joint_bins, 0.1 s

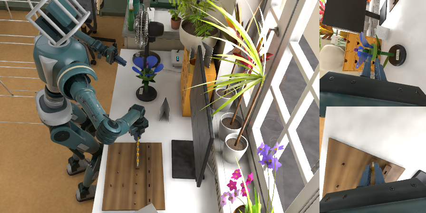R joints 65 87 -98 126 -111 65 -58, 288 -364 808, 0 0 -100, 98 21 0, 11. L joints 28 70 -60 129 -146 4 -67, 401 109 946, 54 -80 -24, -14 20 -97, 11. Torso joints 391. Base. Camera -127 -1315 2111, 35 61 -71, 89 -44 6

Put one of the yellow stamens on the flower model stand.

129 129 129 129 129 129 128 18 128 128 128 128 128 128 128 26 128 128 128 128
